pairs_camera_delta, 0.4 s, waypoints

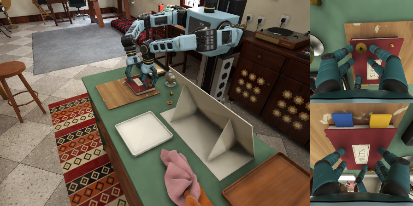R -112 -160 1111, 20 93 29, 87 -31 39, 75, tips 18 -45 131, 19 46 131, -19 47 132, -19 -46 132. L -36 -120 1070, 0 78 62, -89 28 -36, 33, tips 19 25 131, 19 -25 131, -19 -24 131, -19 24 131. Base. Camera 621, 0 -78 -62

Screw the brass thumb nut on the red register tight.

R: position x=+0 y=+5 z=+4 rotation rx=-0.3 ry=-0.1 rz=+0.0 grip=+3 thumb thumb_x=+1 thumb_y=-1 thumb_z=+0 index index_x=+0 index_y=+2 index_z=+0 middle middle_x=+0 middle_y=+0 middle_z=+0 ring ring_x=+0 ring_y=+0 ring_z=+0 | L: position x=-11 y=+13 z=-14 rotation rx=+0.1 ry=-51.7 rz=-41.2 grip=+1 thumb thumb_x=+0 thumb_y=+0 thumb_z=+0 index index_x=+0 index_y=+0 index_z=+0 middle middle_x=+0 middle_y=+0 middle_z=+0 ring ring_x=+0 ring_y=+0 ring_z=+0 | base forward=+0 left=+0 turn_left=+0.0
